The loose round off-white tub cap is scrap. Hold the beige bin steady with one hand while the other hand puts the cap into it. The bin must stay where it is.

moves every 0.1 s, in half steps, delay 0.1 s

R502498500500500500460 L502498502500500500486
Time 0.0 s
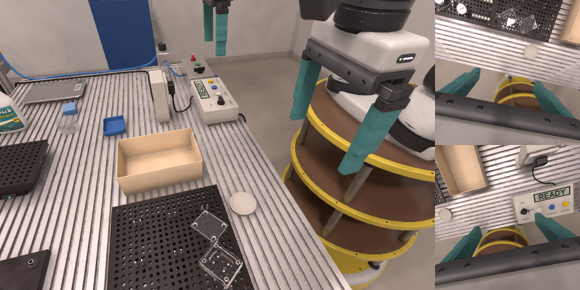C541 R503551412500600500473500596110e584462442 L541551312500600500473500596110e622459342

R496506494500500502460 L495510508500502500500
R485520483497500508460 L487526517500504502500
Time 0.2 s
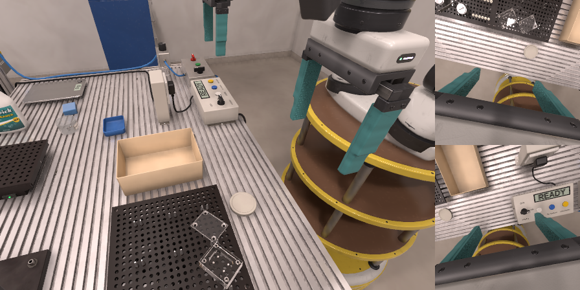C541 R503551412500600500473500596110e584462442 L541551313500600500473500596110e622459342

R472536470495500514460 L476548528500506502500
R461550461493500517460 L467568540500508502500
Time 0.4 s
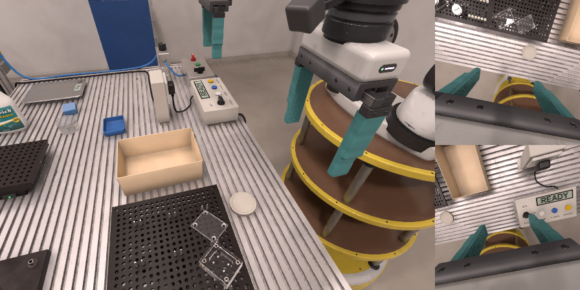C541 R500554409496600499473500596076e583462441 L539555315499600500475500597110e620460341

R457558455492500519466 L460582545500508502500
R457560455492498521500 L460584545500508504500
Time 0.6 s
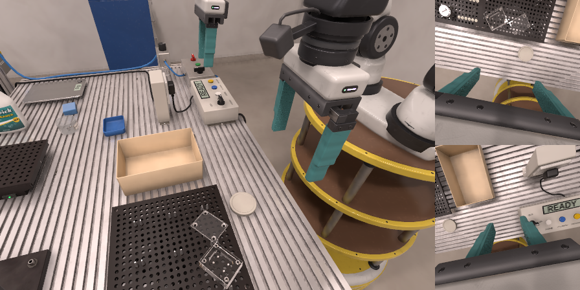C541 R495561405490599496473501596042e580464440 L535564319499600500478500598110e616461341

R457562457492498523500 L465586543500510504500
R459564457492500523500 L467588540498510504500
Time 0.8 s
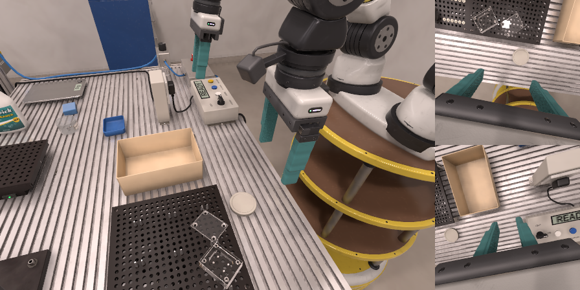C541 R490568400482598494473501596036e578465438 L530573324498600500481500598096e610464341

R463568461492500521500 L469590534498510504500
R467572465492500521500 L474592530500510504500
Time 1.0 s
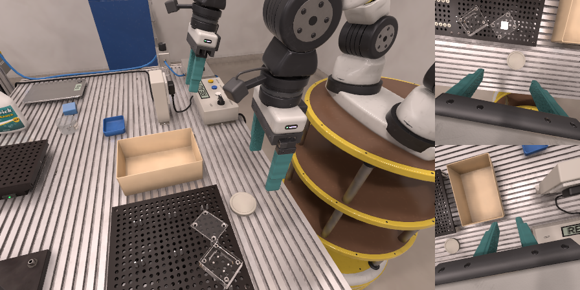C541 R486575395474596491473501596036e575467435 L526583328497600499485500599096e603467340

R470570470492500521500 L480592525500508504500
R478568476492500521500 L484586519500508504500
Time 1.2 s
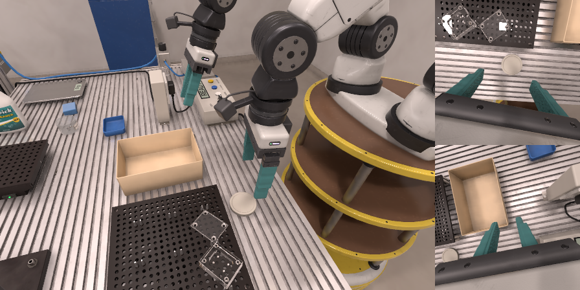C541 R482583391467594489472502596036e571469432 L523594331497600499489500599096e597470340

R487558485495498518500 L491572513500508504500
R494542494495498514500 L498554506
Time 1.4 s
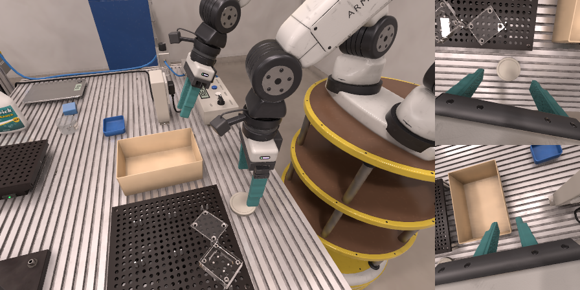C541 R480591389461591486472502596036e569472428 L522603333496600499492500600096e591474340

R498524500 L502530502500502502500
R500508502
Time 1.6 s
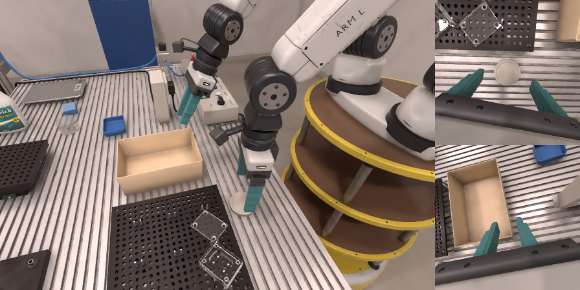C541 R479595388457589485471503596036e567473426 L521609334495600499493500600096e587477339

hold
hold
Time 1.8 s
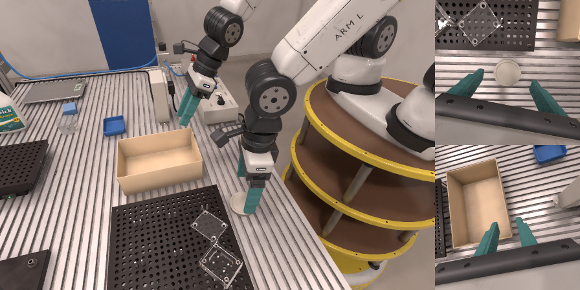C541 R479595388457589485471503596036e567474425 L521609334495600499494500600096e587478339

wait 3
R504498502
hold
hold
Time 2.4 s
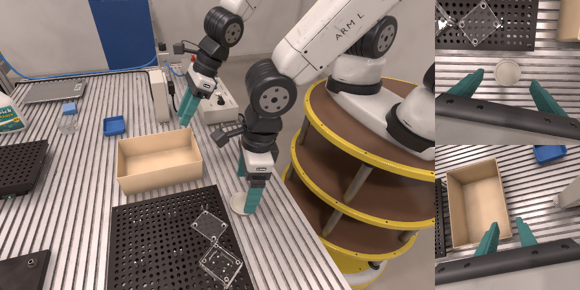C541 R479596388457589485471503596036e567474425 L521609334495600499494500600096e587478339

R502502500 L502502502
R500520498 L502518502
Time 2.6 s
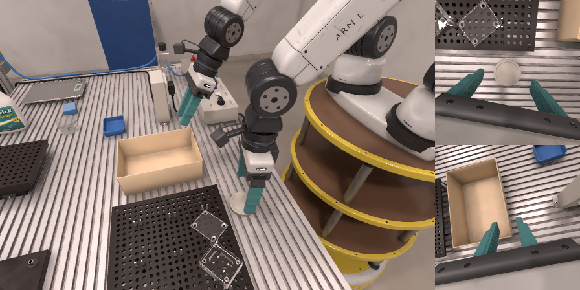C541 R479595388457589485471503596036e567474425 L521609334495600499494500600096e587478339

R498540496 L500536500
R492548495 L500544500
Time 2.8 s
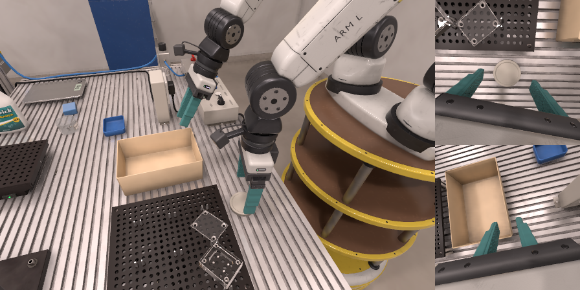C541 R479597388457589485471503596036e566475424 L521611334495600499494500600096e586478339

R490548495 L500544500
R492536497 L500534500
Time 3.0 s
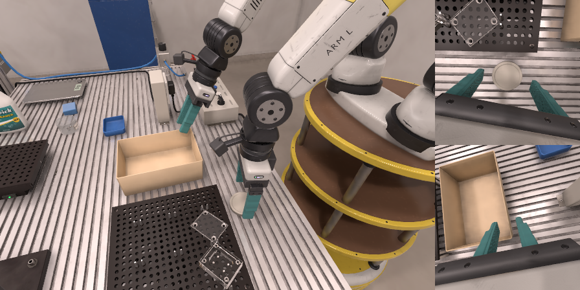C541 R478603388457589485471503596036e563478422 L521616334495600500494500600096e583481339

R496522500 L502522500
R498508502 L502508500
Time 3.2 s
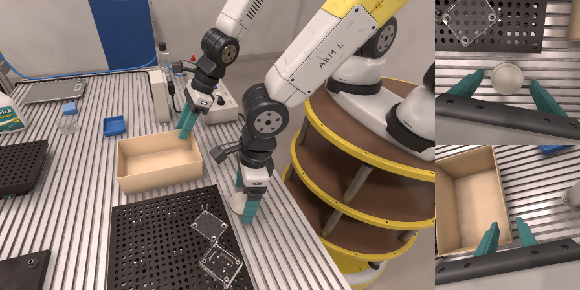C541 R477608387457589485471503596036e560480420 L521620334495600500494500600096e580484338

hold
R502500500
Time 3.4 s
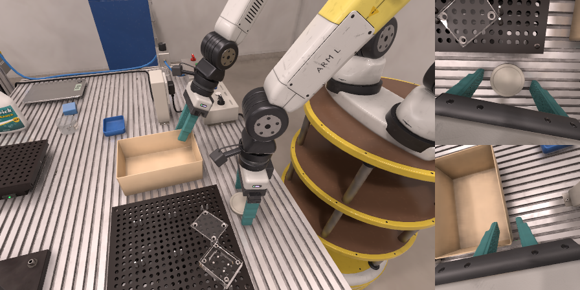C541 R476609387457589485471503596036e559481420 L521622334495600499494500600096e580484338

R502500500500500502496 L502498502500500500496
hold
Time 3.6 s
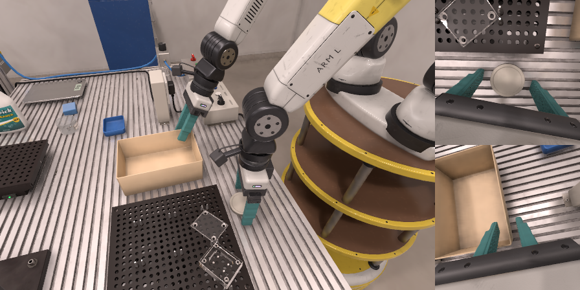C541 R476609387457589485471503596036e559481420 L521622334495600499494500600096e580484338

hold
R502498500500500500496
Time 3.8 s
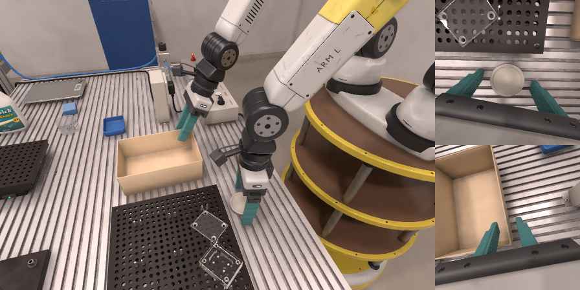C541 R476609387456588485471502596033e559481419 L521622334495600499494500600096e580484338

hold
R502498500500500500496
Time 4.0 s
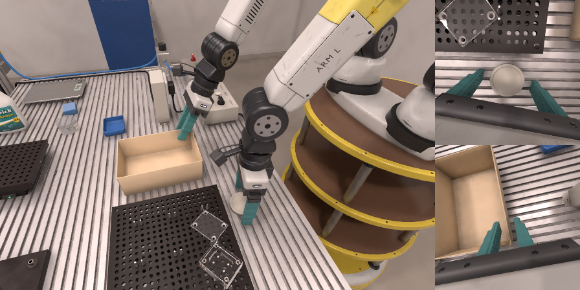C541 R476609387456588485471502596029e559481419 L521622334495600499494500600096e580484338

L502500500500500500496
R502498500500500500496
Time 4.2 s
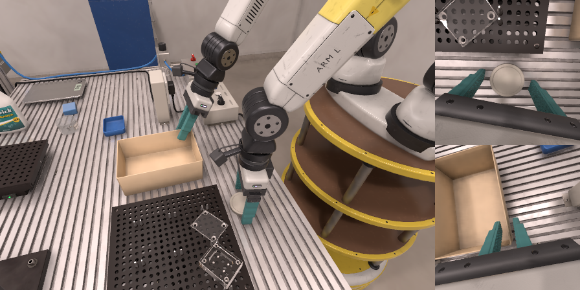C541 R476609387456589485471502596025e559481419 L521622334495600499494500600092e580484338

L502498500500500500496
R502498500500500500496
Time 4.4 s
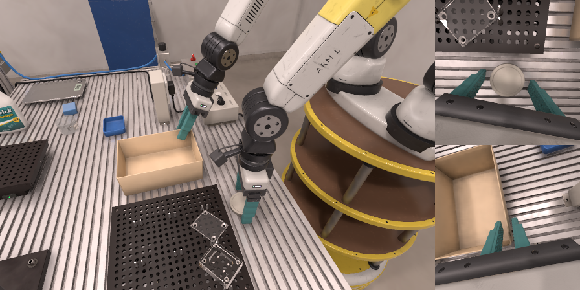C541 R476609387456589485471502596021e559481419 L521622334495600500494500600088e580484338

L502498500500500500496
R502498500500500500496
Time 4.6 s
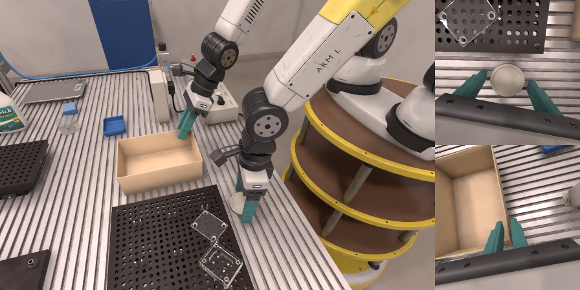C541 R476609387456589485471502596017e559481419 L521622334495600500494500600084e580484338

L500500502500500500496
R502498502500500500497
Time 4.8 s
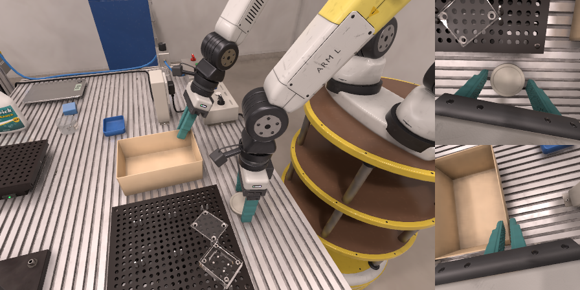C541 R476609387456589485471502596013e559481419 L521622334495600500494500600080e580484338

L502498502500500502496
R502498500500500500497
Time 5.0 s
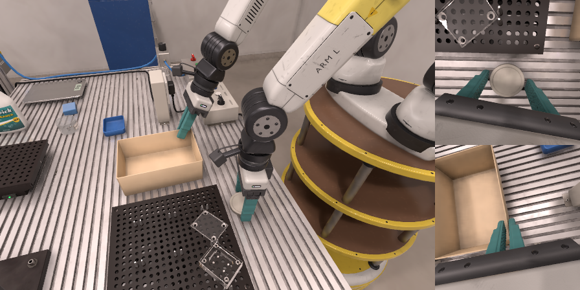C541 R476609387456589485471502596009e559481419 L521622334495600500494500600076e579484338

L502498500500500500496
R502500500500500500497
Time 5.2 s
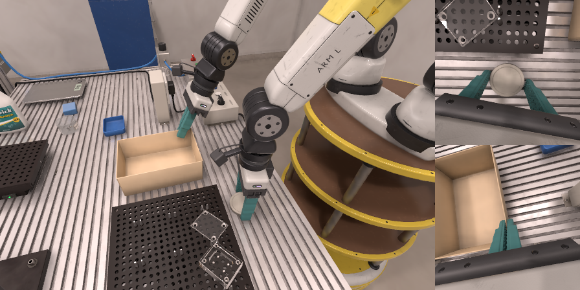C541 R476609387456589485471502596003e559481419 L521622334494600500494500600072e580484338

L502498500500500500496
hold
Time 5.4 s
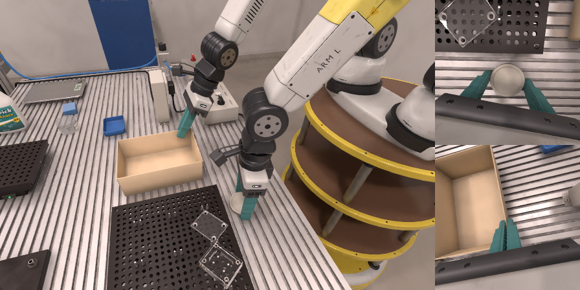C541 R476609387456589485472503596003e559481419 L521622334494600500494500600069e580484338

R502500502500500500506
hold
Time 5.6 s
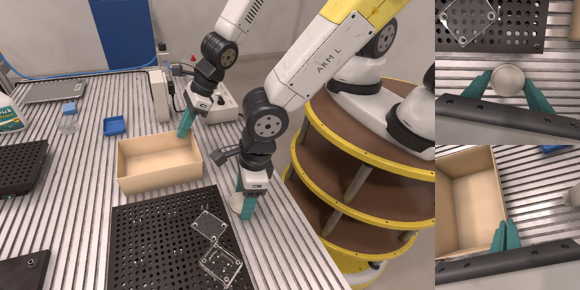C541 R476609387456589485472503596002e559481419 L521622334494600500494500600069e580484338

hold
hold
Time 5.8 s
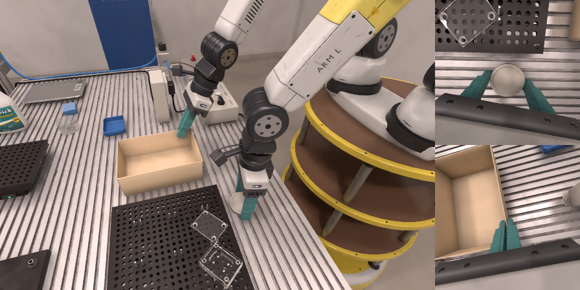C541 R476609387457589485472503596003e559481420 L521622334494600500494500600069e580484338

hold
L502478502
L502454504500502500500
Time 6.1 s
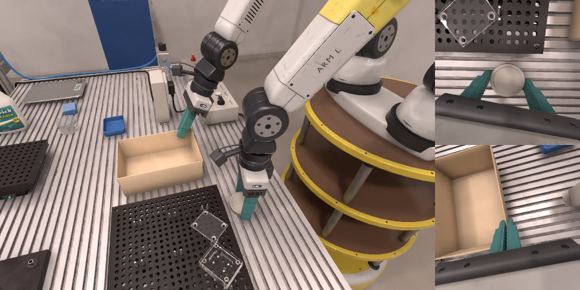C541 R476609387457589485472503596003e559481420 L521621334495600500494500600069e580484338

L504430506500506500500
L501414508500512500500
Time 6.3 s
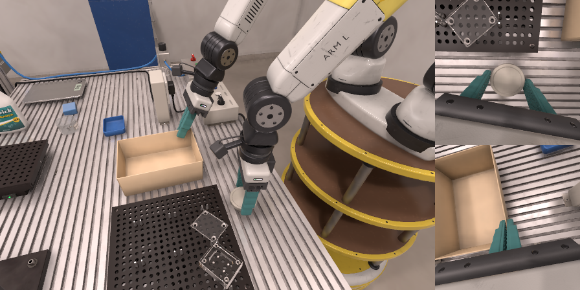C541 R476609387457589485472503596003e559481420 L521615334494600500495500600069e582481339

L489406513500516500500
L470408522500518498500
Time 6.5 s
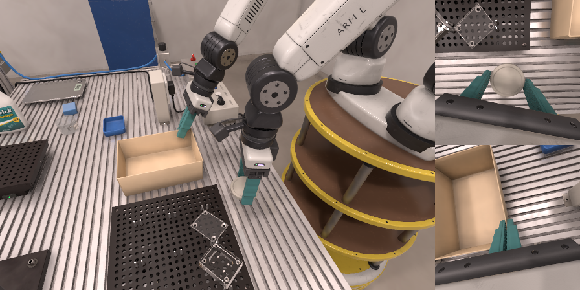C541 R476609387457589485472503596003e559481420 L521605335494600500500500600069e588477339

L445428538500518498500
L424456548500516500500
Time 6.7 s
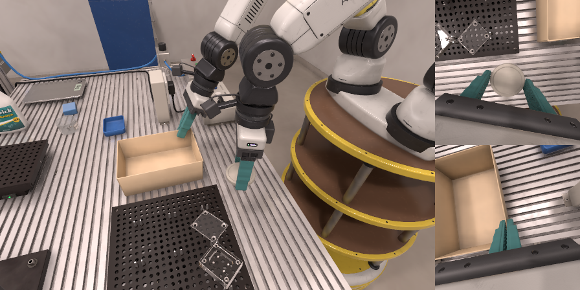C541 R476609387457589485472503596003e559481420 L516595338494600500507500600069e591474340

L410480551500516500500
L406494551500518500500
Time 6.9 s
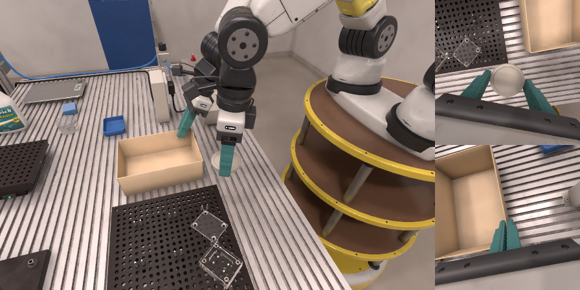C541 R476609387457589485472503596003e559481420 L507591344495600501513500599069e588476342

L406500553500518502500
L408502553500518502500
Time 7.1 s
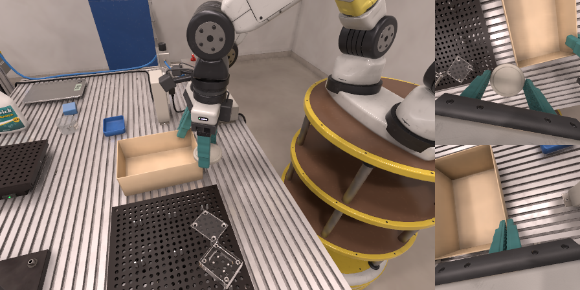C541 R476609387457589485472503596003e559481420 L496591349496600501520500598069e580481344

L408510551500518502500
L412524549500516502500
